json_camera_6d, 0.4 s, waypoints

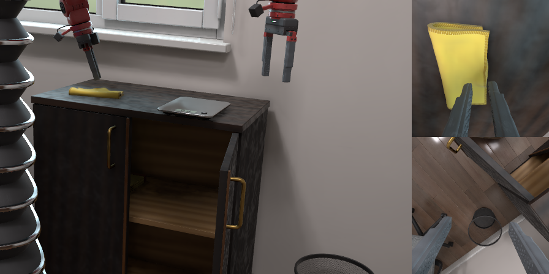R 173 -156 1347, -7 96 26, -46 -26 85, 80. L -356 -200 1775, 25 93 27, -5 -26 96, 22. Camera 1144, 7 -96 -27
{"right": {"position": [0.173, -0.156, 1.347], "rotation": [-0.885, 0.062, -0.461, -0.460, -0.264, 0.848], "gripper": 0.080}, "left": {"position": [-0.356, -0.200, 1.775], "rotation": [-0.966, 0.256, 0.024, -0.045, -0.263, 0.964], "gripper": 0.022}}

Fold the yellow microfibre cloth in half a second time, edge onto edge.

{"right": {"position": [0.172, -0.156, 1.347], "rotation": [-0.885, 0.064, -0.460, -0.460, -0.265, 0.848], "gripper": 0.080}, "left": {"position": [-0.382, -0.205, 1.761], "rotation": [-0.750, 0.445, -0.489, -0.605, -0.165, 0.779], "gripper": 0.028}}
